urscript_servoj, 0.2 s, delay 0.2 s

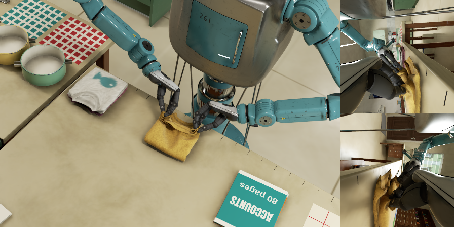R joints 76 40 -133 121 -60 -31 61, 338 -32 831, 68 38 -62, -36 92 17, 0, tips 14 39 125, 23 50 125, 4 50 127. L joints 9 56 -60 121 25 2 -49, 324 85 832, 73 -37 -57, 23 93 -30, 0, tips 16 -36 125, 21 -50 126, 8 -51 126. Torso joints 323. Base. Camera 1328 477 2166, -57 -29 -77, -54 84 9
servoj([1.3260, 0.7009, -2.3131, 2.1048, -1.0486, -0.5485, 1.0593]) # right
rq_move(255) # right
set_thumb([0.014, 0.039, 0.125]) # right
set_index([0.023, 0.050, 0.125]) # right
set_middle([0.004, 0.050, 0.127]) # right
servoj([0.1516, 0.9727, -1.0406, 2.1108, 0.4367, 0.0306, -0.8612]) # left
rq_move(255) # left
set_thumb([0.016, -0.036, 0.125]) # left
set_index([0.021, -0.050, 0.126]) # left
set_middle([0.008, -0.051, 0.126]) # left
set_torso([0.323])
set_base([0.000, 0.000, 0.0000])

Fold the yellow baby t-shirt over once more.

servoj([1.3087, 0.7046, -2.3155, 2.1121, -1.0584, -0.5772, 1.0150]) # right
set_thumb([0.017, 0.058, 0.119]) # right
set_index([0.020, 0.039, 0.122]) # right
set_middle([0.005, 0.042, 0.123]) # right
servoj([0.1119, 0.9688, -1.0154, 2.1053, 0.4122, 0.0612, -0.8886]) # left
rq_move(254) # left
set_thumb([0.019, -0.072, 0.108]) # left
set_index([0.018, -0.027, 0.114]) # left
set_middle([0.005, -0.039, 0.119]) # left
